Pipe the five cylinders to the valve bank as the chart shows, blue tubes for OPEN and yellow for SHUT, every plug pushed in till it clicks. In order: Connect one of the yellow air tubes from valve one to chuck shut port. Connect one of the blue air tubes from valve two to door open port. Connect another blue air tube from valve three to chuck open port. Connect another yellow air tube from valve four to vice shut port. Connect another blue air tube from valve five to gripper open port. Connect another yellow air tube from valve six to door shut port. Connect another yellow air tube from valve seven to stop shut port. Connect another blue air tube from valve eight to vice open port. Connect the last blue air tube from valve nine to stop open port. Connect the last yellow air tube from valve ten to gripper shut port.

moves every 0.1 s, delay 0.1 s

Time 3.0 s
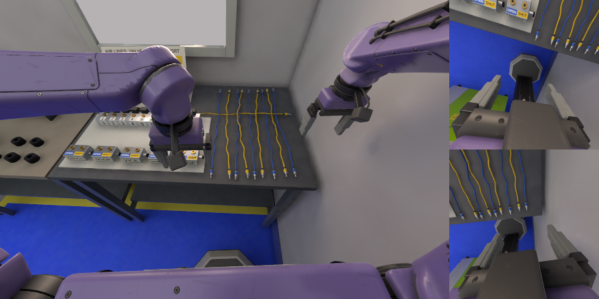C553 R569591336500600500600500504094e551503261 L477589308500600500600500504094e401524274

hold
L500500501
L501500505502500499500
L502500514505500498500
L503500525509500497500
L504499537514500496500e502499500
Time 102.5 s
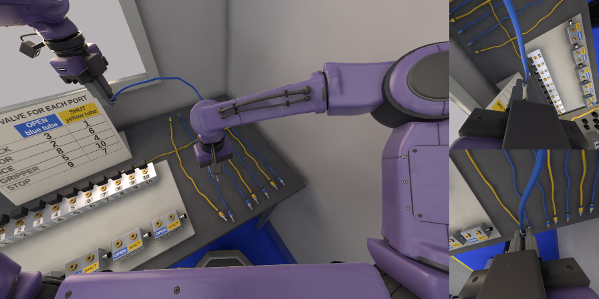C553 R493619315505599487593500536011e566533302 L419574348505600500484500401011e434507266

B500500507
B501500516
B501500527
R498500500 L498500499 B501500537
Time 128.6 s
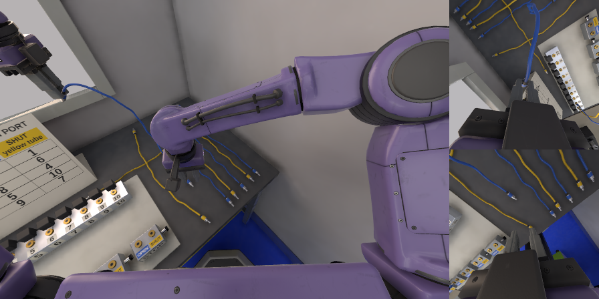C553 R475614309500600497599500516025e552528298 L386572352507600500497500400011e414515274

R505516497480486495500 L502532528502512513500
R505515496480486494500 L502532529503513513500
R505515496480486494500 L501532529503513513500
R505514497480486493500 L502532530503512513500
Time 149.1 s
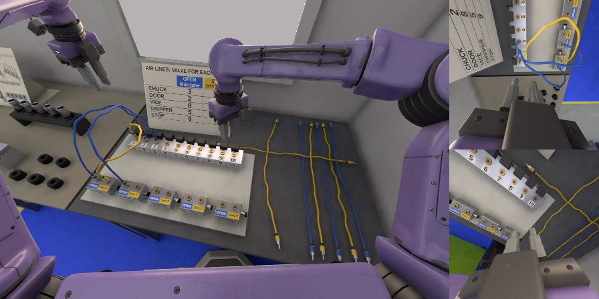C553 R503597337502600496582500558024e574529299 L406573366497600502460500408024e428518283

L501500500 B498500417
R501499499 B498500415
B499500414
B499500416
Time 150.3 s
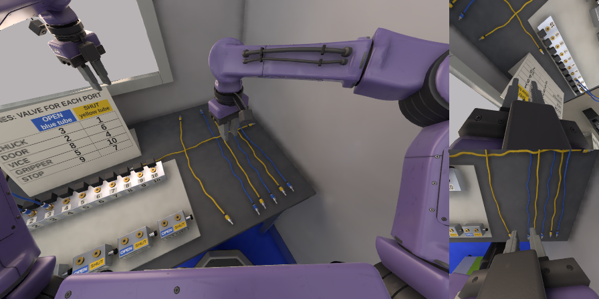C553 R503597337502600496582501558024e572529299 L406573366496600502459500409024e426519282

B500500485
R498500500 L497500498500499500500
hold
R498500500
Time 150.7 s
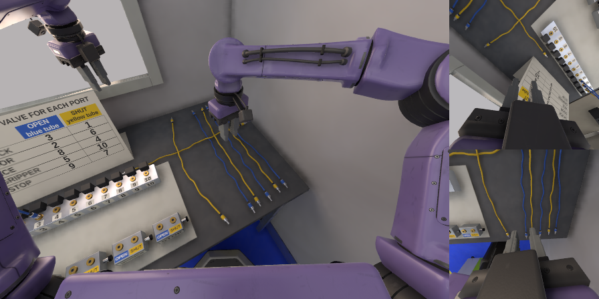C553 R503597337502600496582500558024e573529299 L406573366496600502460500409024e427518283

hold
hold
hold
R500503496498500499500 L503506504501503502500
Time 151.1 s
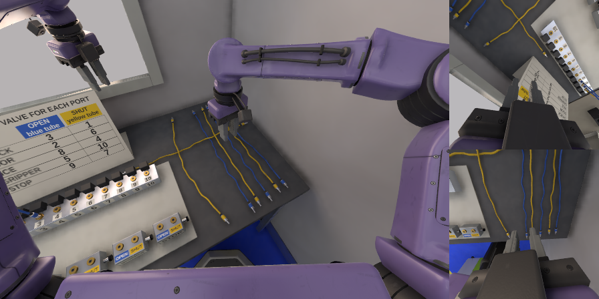C553 R503597337502600496582500558024e573529299 L406573366496600502460500408024e427518283

R498507492496500498500 L506514509503506504500
R496515485493500495500 L510526516505511508500
R494521479490500493500 L513534522506515511500
R494526473488499491500 L516541526508517513500
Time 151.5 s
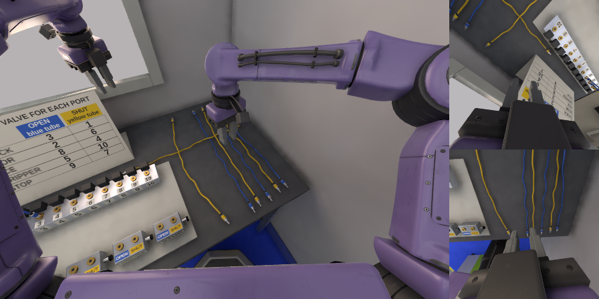C553 R502600335505599491582501558024e572530299 L408578369491599505454501411024e429518284

R493527469486499490500 L517544529509518513500
R493528467485499490500e475512509 L518544529510519513500
R492528466485500490500e474514510 L519543530511519513500
R491528466486500490500e473516510 L519543530511519512500
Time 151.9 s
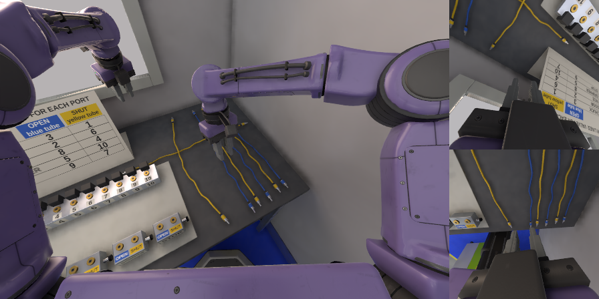C553 R500609325516596477581500559024e564532301 L413592378479596517437500422024e436521287

R491528466486499490500e471517509 L520544530512519511500
R492529466486499489500e471519508 L521543530513519510500
R493529466485499489500 L521543530513519510500
R493528467485500490500 L521543529514519509500
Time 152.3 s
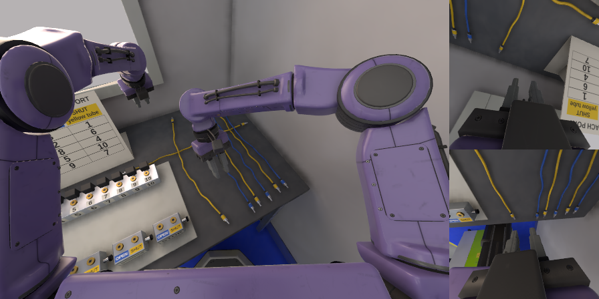C553 R497618314528588462581500559024e555537304 L419606388473590534422500437024e442525291

R492527468486500490500 L523542529514519509500
R493528472487500491500 L523542529515519508500
R493530475489499492500 L523542529515519507500
R495533480491499494500 L520544526514517505500
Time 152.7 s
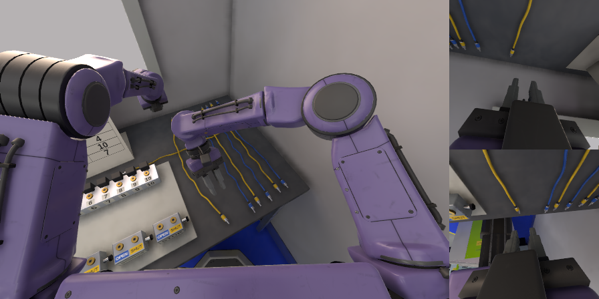C553 R495627304537578449581500559024e545544306 L426620397473581552411500455024e448532296

R496535485493499495500e484531505 L518546522512515504500
R498537490 L514548516509511503500
R499536494498500498500 L510548510507508502500
R500530497 L505543505
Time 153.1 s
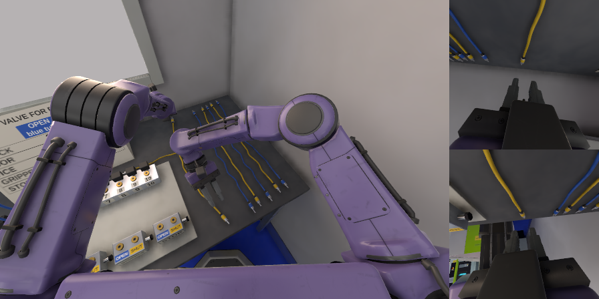C553 R494638299542571444580500560024e539554307 L431635404479573565405500469024e453543301

R500522499 L502534502
R500513499 L501521501
R500506500 L500510500
hold
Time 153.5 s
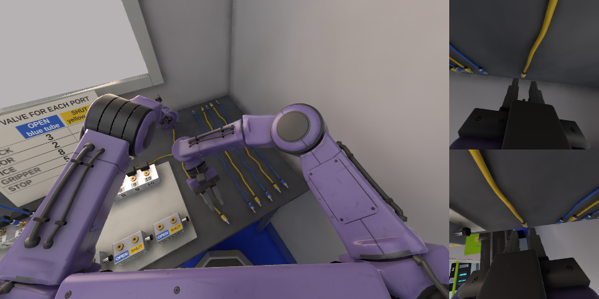C553 R494645298542571444580500560024e537560308 L432645405481571568404500472024e456553304

hold
hold
R503503496500498500500 L499503505
R506506492500496500500 L498507510500499500500
R511511486500493500500 L496511518500498500500
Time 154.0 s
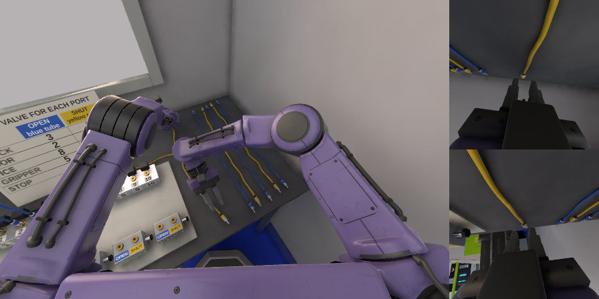C553 R494646298542571444580500560024e537560308 L432646405480571568404500472024e456554304

R513514483500492500500 L494515522
R514515482500493500500 L494515522500498500500
R512515484 L495515519
R510512488e506505503 L496512514
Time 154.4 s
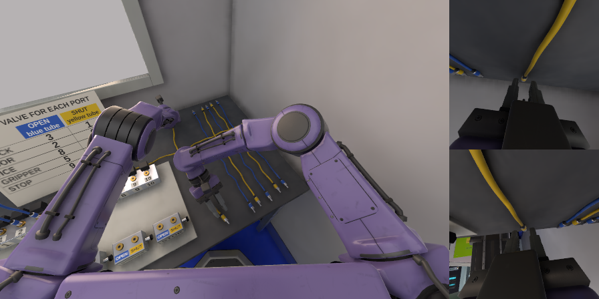C553 R498650293547571447575500566024e537560308 L430650412479571567405500470024e451562307

R507509492 L497509510
R504506495 L499506506
L499504502
hold
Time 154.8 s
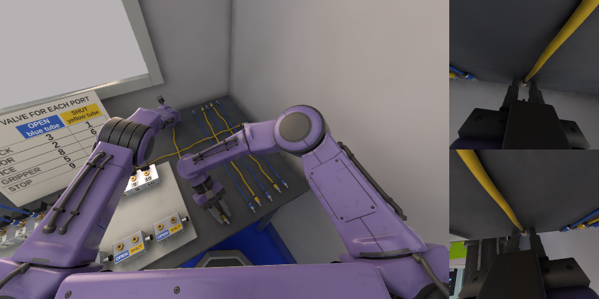C553 R501653290548571448574500567024e539562309 L429654416479571567405500469024e448569308

L499502500
R500501500500500500476 L499502500500500500476
hold
hold
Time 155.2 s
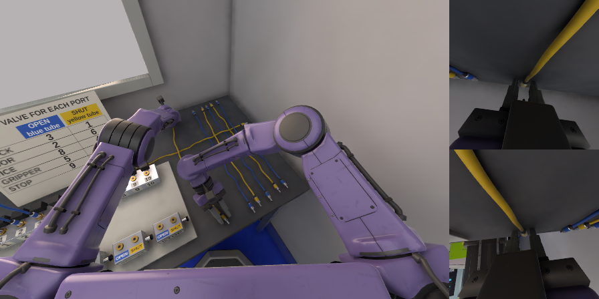C553 R501654290547571448574500567015e539562309 L429654416479571567405500469016e448570308

hold
R500497501 L500498500
R500491501 L500492500
R499483502500500501500 L501481498499499500500
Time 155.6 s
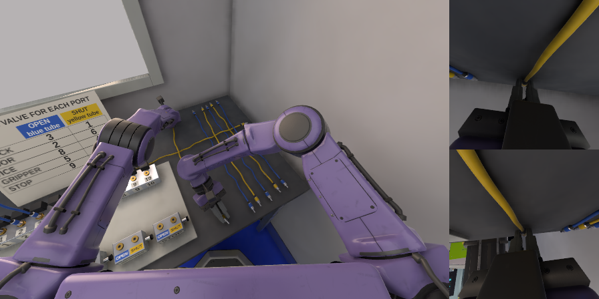C553 R501653290548571448574500567011e539562309 L429654416479571567405500469011e448570308

R499475502502501502500 L501468495497498499500
R500473504505503504500 L502460488493494498500e503462494
R500476505508506507500 L503457482489490496500e501460493
R500481507510508509500 L505457477485487494500e499461491
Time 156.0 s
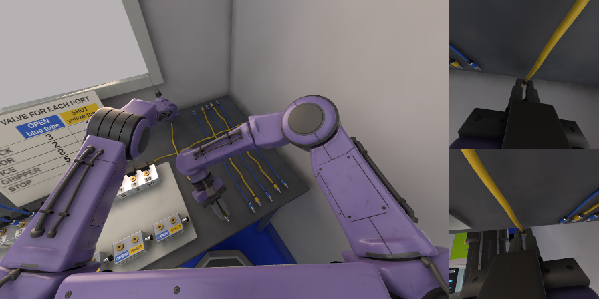C553 R500646291545574450575500566011e541556309 L429644414477574564406500466011e448562307

R500485508512509510500 L506457475483485492500e495465491
R500487509513510510500 L505456473481485491500e491469492
R499487509514510510500e530478496 L505456472481484490500
R500487509514510509500 L505455471482484489500
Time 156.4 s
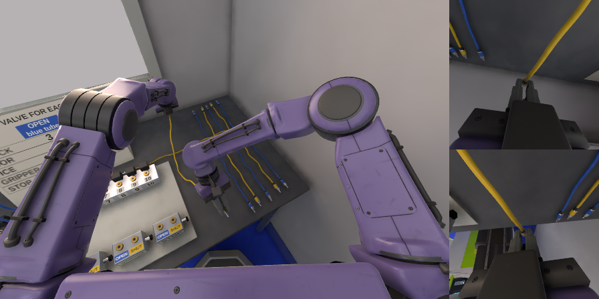C553 R500641293531584456581500558011e549547308 L431630406475585546413501451011e448550304

R500487510514510509500 L506456471483484489500
R501487512515510509500 L508457469483484488500
R501488513515510508500 L508458467484484487500
R502489514515510508500 L509460462484483487500
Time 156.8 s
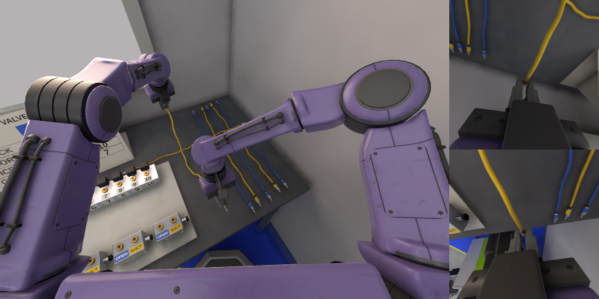C553 R500637297518593468587500549011e558540306 L433616396480595525423501436011e445542302

R503490516515511507500 L510463457485483486500
R504490519515511507500 L511467451486483486500
R504491521515511506500e516482488 L512470446487483485500
R505491522515511506500 L514472442488482485500
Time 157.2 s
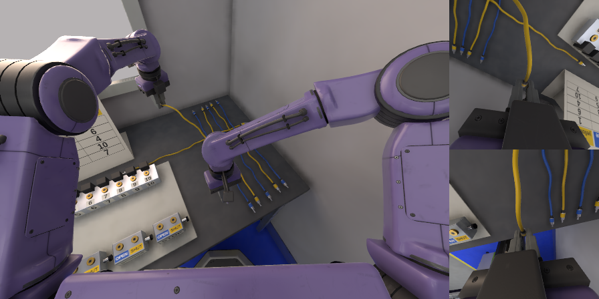C553 R501634302507598483593500538011e565532302 L436605383492599508436501423011e441534297

R505492522515511505500 L515473439488482484500
R505492523515511504500 L515473439489482484500e486462463
R506492523515511504500 L515474440490482483500e485465461
R506491524516511503500 L515473441491483483500e484468458
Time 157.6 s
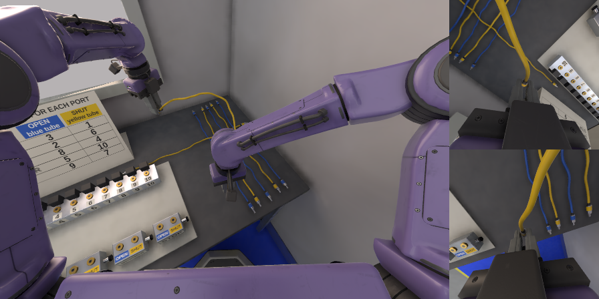C553 R502632310500600499597500526011e568527298 L441596364509600497453501412011e437520287

R506491524516511503500 L516472442491483482500e481470455
R506491521515510502500 L516473447493484483500
R505492517512508502500 L514478456494486486500
R504494512508506501500 L510485470496490490500
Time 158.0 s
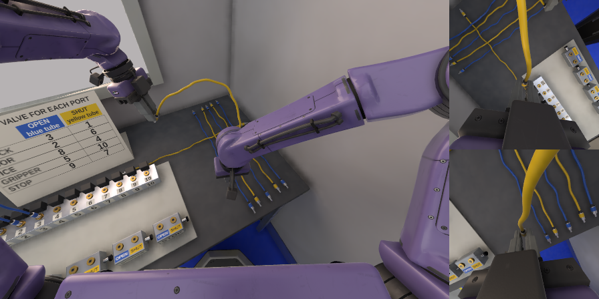C553 R504629318497599516599501514011e568521292 L446587346528596493471502404011e432510272

L506492483
R502499504502502500500
L501499499
hold
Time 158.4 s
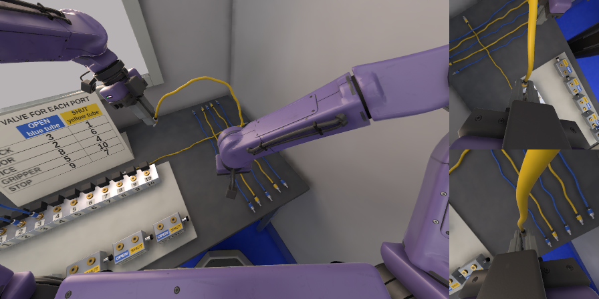C553 R505628320497598521599501510011e567518289 L448585341535593492477501403011e429507265

hold
hold
hold
L500500500
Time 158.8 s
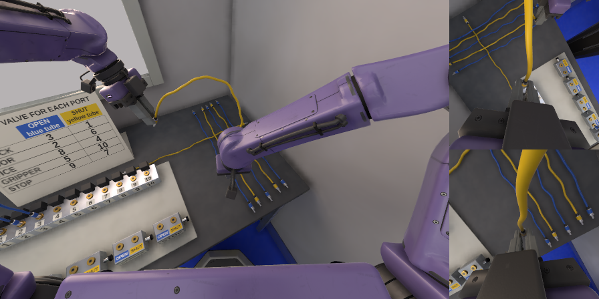C553 R505628320497598522600501510011e566518289 L448585341535593492477501403011e429507265

hold
B500500502
B499500508
B498500518
B497500528
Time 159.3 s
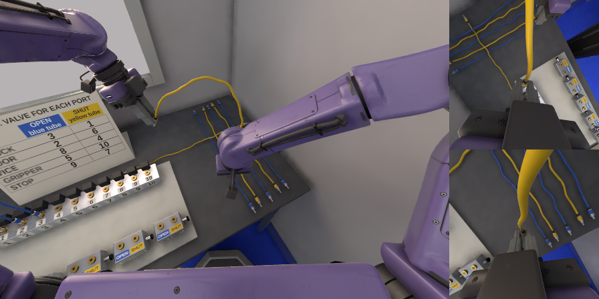C553 R505628320497598521600501510011e567518289 L448585341535593492477500403011e429507265

R498499499 L498500499 B496500538
L498500499 B495500546
B495500555
L499499499 B494500562
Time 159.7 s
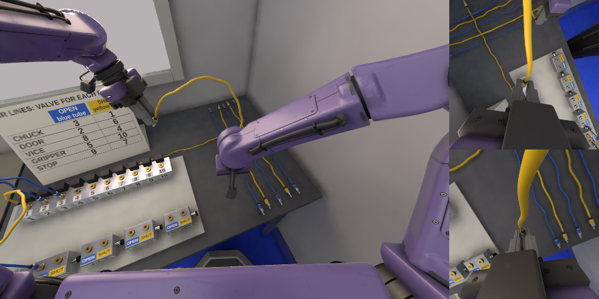C553 R505628320497598521600501510011e567518288 L448585341535593492477500403011e430507267

B493500569
R499500500500499500500 B492499574
B492499579
L499500499 B491499582
